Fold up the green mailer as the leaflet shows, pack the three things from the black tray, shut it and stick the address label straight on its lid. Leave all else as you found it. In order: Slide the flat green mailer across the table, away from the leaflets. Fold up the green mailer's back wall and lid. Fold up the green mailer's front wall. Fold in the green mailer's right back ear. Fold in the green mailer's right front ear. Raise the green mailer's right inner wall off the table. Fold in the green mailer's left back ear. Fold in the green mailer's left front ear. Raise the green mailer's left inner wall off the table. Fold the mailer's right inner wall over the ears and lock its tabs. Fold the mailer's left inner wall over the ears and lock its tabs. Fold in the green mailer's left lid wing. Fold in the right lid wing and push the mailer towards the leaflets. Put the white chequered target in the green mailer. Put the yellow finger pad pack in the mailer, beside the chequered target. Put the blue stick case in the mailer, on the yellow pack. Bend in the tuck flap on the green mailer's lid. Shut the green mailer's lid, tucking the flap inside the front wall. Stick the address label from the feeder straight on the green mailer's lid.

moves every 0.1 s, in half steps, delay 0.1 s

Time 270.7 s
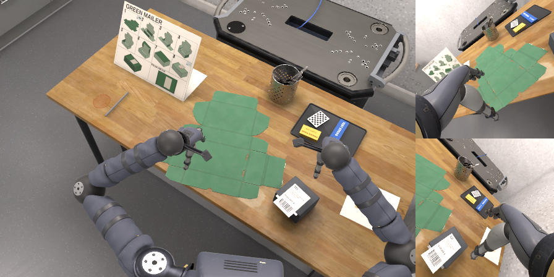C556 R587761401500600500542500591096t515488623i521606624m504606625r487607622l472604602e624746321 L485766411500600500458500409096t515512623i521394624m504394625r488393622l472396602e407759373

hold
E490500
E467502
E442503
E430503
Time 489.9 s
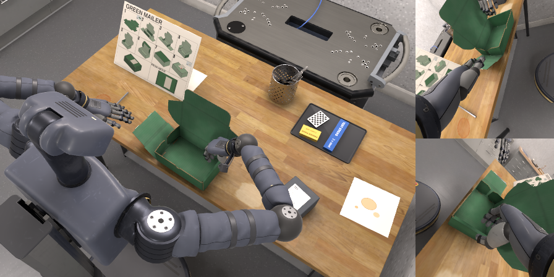C556 R503804424500600500418500557033t525527625i522576626m504573626r487571622l472572610e546736339 L397796458494600498402494482029t556396574i526357597m504347602r483355597l460377586e307713435

Rt534558462i504555476m500568482r496558488l490537488
Rt500558456i503534479m500554476r497552480l490541480
Rt486538471i502516486m501523485l494531480
Rt488516488m501510491r500512490l498514488
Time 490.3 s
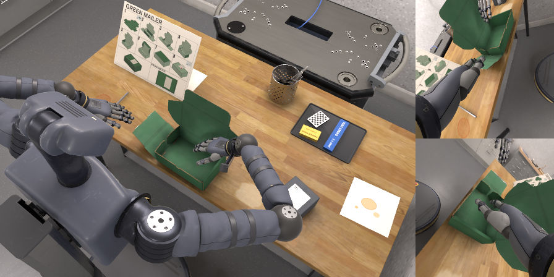C556 R503804424500600500418500557033t566595580i526638603m504646609r483633609l462613595e546736339 L397796458494600498402494482029t556396574i526357597m504347602r483355597l460377586e307713435

Rt494504498i500504496m500506494r499508492l499506493
Rr499507493l499503497
Le497510500
Ri500501498m500501499
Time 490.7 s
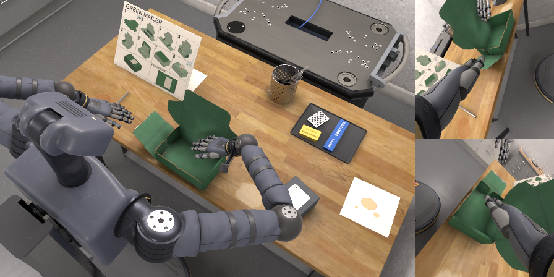C556 R503804424500600500418500557030t556604575i527644597m504653602r482645598l460623585e546736339 L397796458494600498402494482029t556396574i526357597m504347602r483355597l460377586e307713435

Rm500501499 Le497512500
Rm500499500e500500500 L500500500500500503500e498514497
Ri500501498 Le498514497
Re500500500 L500500500e496514495
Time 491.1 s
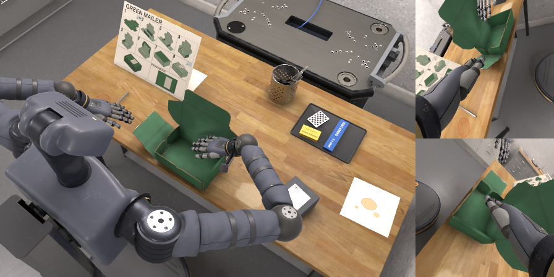C556 R503804424500600500418500557029t556604575i526642599m504653602r482645597l460623585e546736339 L397796459493600498402493482029t556396574i526357597m504347602r483355597l460377586e307715435

Le497510492
Rm500501500e500498500 Le495512494
hold
Le497512492
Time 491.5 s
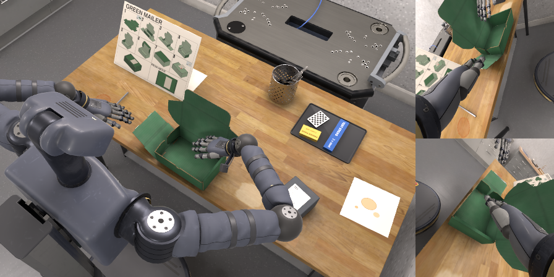C556 R503804423500600500418500557029t556604575i526641600m504654601r482645597l460623585e546736339 L397796458493600498402493482029t556396574i526357597m504347602r483355597l460377586e306718433

Le496516491
Le496516491
Le496518491
Le496520491
